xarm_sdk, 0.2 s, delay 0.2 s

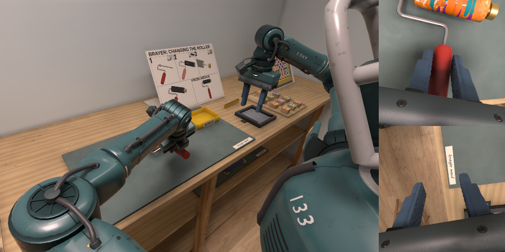R 320 -352 999, 0 0 -100, 98 -18 0, 45. L 474 -147 875, 30 -42 -86, -33 -89 32, 24. Base. Camera 160 284 1301, 44 -72 -54, -82 -56 7
right.set_servo_cartesian([319.6, -352.0, 998.6, 179.9, -0.2, 79.7])
right.set_gripper_position(349)
left.set_servo_cartesian([473.8, -146.5, 874.9, 159.2, -23.8, -11.4])
left.set_gripper_position(187)
base.move(0.0, 0.0, 0.0)

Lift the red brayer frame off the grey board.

right.set_servo_cartesian([356.1, -248.7, 1005.6, 180.2, -0.2, 36.1])
left.set_servo_cartesian([431.4, -57.7, 890.0, 137.2, -16.8, -9.8])
left.set_gripper_position(67)
